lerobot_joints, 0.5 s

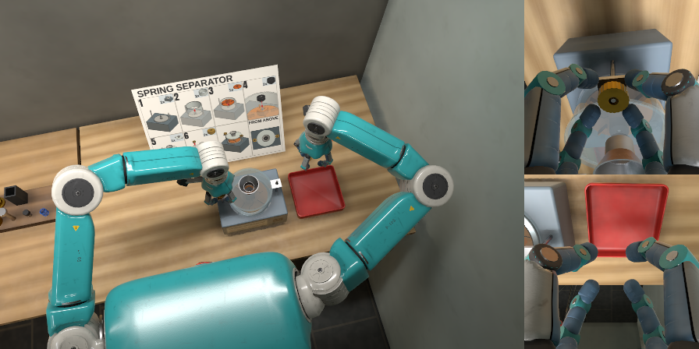R joints 78 85 -47 116 -71 105 9, 384 -341 219, 0 0 -100, -71 -71 0, 37, tips 0 -25 123, 25 0 123, 0 25 123, -25 0 123. L joints 127 18 -95 88 -55 71 124, 359 -80 163, 0 0 -100, 78 63 0, 35, tips 0 24 123, 24 0 123, 0 -24 123, -23 0 123. Torso joints 354. Base. Camera -77 -110 1246, 39 -8 -92, -21 -98 -1
{"right_j1.pos": 78.0, "right_j2.pos": 84.5, "right_j3.pos": -46.8, "right_j4.pos": 116.2, "right_j5.pos": -70.7, "right_j6.pos": 105.1, "right_j7.pos": 9.0, "right_grip.pos": 29, "right_thumb_x.pos": 0.0, "right_thumb_y.pos": -25.1, "right_thumb_z.pos": 123.5, "right_index_x.pos": 25.3, "right_index_y.pos": 0.0, "right_index_z.pos": 123.2, "right_middle_x.pos": 0.0, "right_middle_y.pos": 25.1, "right_middle_z.pos": 123.4, "right_ring_x.pos": -25.3, "right_ring_y.pos": 0.0, "right_ring_z.pos": 123.1, "left_j1.pos": 127.5, "left_j2.pos": 18.1, "left_j3.pos": -95.0, "left_j4.pos": 87.6, "left_j5.pos": -54.5, "left_j6.pos": 70.6, "left_j7.pos": 124.2, "left_grip.pos": 27, "left_thumb_x.pos": 0.0, "left_thumb_y.pos": 24.2, "left_thumb_z.pos": 122.7, "left_index_x.pos": 23.9, "left_index_y.pos": 0.0, "left_index_z.pos": 123.0, "left_middle_x.pos": 0.0, "left_middle_y.pos": -23.7, "left_middle_z.pos": 123.0, "left_ring_x.pos": -23.5, "left_ring_y.pos": 0.0, "left_ring_z.pos": 123.2, "t1.pos": 353.9, "forward.pos": 0.0, "left.pos": 0.0, "turn_left.pos": 0.0}

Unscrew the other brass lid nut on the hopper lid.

{"right_j1.pos": 78.0, "right_j2.pos": 84.5, "right_j3.pos": -46.8, "right_j4.pos": 116.2, "right_j5.pos": -70.7, "right_j6.pos": 105.1, "right_j7.pos": 9.0, "right_grip.pos": 29, "right_thumb_x.pos": 0.0, "right_thumb_y.pos": -25.1, "right_thumb_z.pos": 123.5, "right_index_x.pos": 25.3, "right_index_y.pos": 0.0, "right_index_z.pos": 123.6, "right_middle_x.pos": 0.0, "right_middle_y.pos": 25.2, "right_middle_z.pos": 123.4, "right_ring_x.pos": -24.8, "right_ring_y.pos": 0.0, "right_ring_z.pos": 123.2, "left_j1.pos": 120.3, "left_j2.pos": 18.2, "left_j3.pos": -86.5, "left_j4.pos": 87.4, "left_j5.pos": -63.0, "left_j6.pos": 77.6, "left_j7.pos": 71.2, "left_grip.pos": 27, "left_thumb_x.pos": 0.0, "left_thumb_y.pos": 24.3, "left_thumb_z.pos": 122.7, "left_index_x.pos": 23.6, "left_index_y.pos": 0.0, "left_index_z.pos": 123.0, "left_middle_x.pos": 0.0, "left_middle_y.pos": -23.5, "left_middle_z.pos": 123.3, "left_ring_x.pos": -24.2, "left_ring_y.pos": 0.0, "left_ring_z.pos": 123.1, "t1.pos": 353.9, "forward.pos": 0.1, "left.pos": 0.0, "turn_left.pos": 0.0}
